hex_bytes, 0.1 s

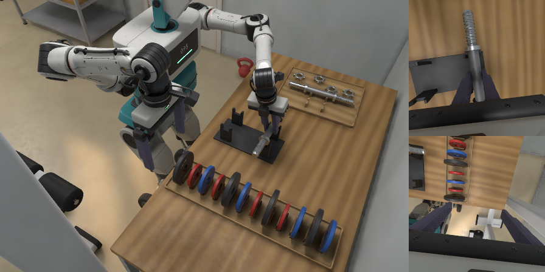R -109 629 507, 0 100 0, -51 0 -86, 128. L 235 870 776, 24 97 6, 84 -18 -51, 25. Base. Camera 988, -1 76 65, 100 1 0

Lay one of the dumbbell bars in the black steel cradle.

8008008008008008000007FD7F681E800800800FFF800800800
